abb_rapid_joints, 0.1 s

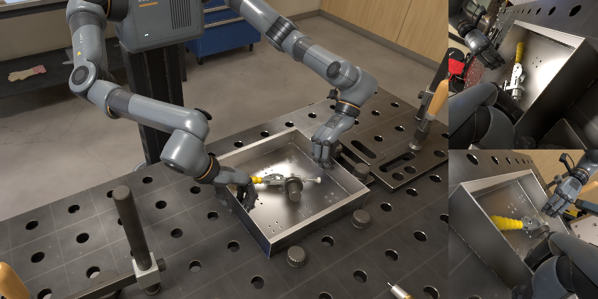R joints 58 29 -38 59 82 -65 -73, 727 -101 40, 31 1 -95, 0 100 1, 6, tips 17 35 124, 24 58 125, 6 58 125, -14 59 121. L joints 52 32 -25 59 78 -74 -82, 723 196 43, 32 0 -95, 0 100 0, 8, tips 17 -34 124, 24 -58 125, 6 -59 125, -14 -58 121. Torso joints 655. Camera 1157 -381 691, -64 37 -67, 50 87 0
T_ROB_R: MoveAbsJ [57.6,28.8,-38.4,58.6,82.1,-64.9,-73.3], vmax, fine, tool0;
T_ROB_R: g_MoveTo 6.5;
T_ROB_R: Set_thumb [16.7,34.9,123.6];
T_ROB_R: Set_index [24.5,57.8,125.1];
T_ROB_R: Set_middle [5.6,57.8,125.1];
T_ROB_R: Set_ring [-13.6,58.8,121.0];
T_ROB_L: MoveAbsJ [51.9,32.0,-24.8,58.5,77.9,-73.7,-81.9], vmax, fine, tool0;
T_ROB_L: g_MoveTo 7.8;
T_ROB_L: Set_thumb [16.9,-33.9,124.0];
T_ROB_L: Set_index [24.5,-57.9,125.0];
T_ROB_L: Set_middle [5.6,-58.6,124.8];
T_ROB_L: Set_ring [-13.6,-58.3,120.7];
Set_torso [654.8];

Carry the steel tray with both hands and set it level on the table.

T_ROB_R: MoveAbsJ [57.6,28.8,-38.4,58.5,82.1,-64.9,-73.4], vmax, fine, tool0;
T_ROB_R: g_MoveTo 0.0;
T_ROB_R: Set_thumb [16.6,38.5,123.6];
T_ROB_R: Set_index [23.5,51.8,125.0];
T_ROB_R: Set_middle [5.6,51.8,125.1];
T_ROB_R: Set_ring [-13.6,53.8,121.0];
T_ROB_L: MoveAbsJ [52.0,32.0,-24.8,58.4,77.9,-73.7,-81.9], vmax, fine, tool0;
T_ROB_L: g_MoveTo 0.0;
T_ROB_L: Set_thumb [16.9,-39.9,124.0];
T_ROB_L: Set_index [23.6,-52.5,125.1];
T_ROB_L: Set_middle [5.6,-52.6,124.8];
T_ROB_L: Set_ring [-13.7,-54.7,120.8];
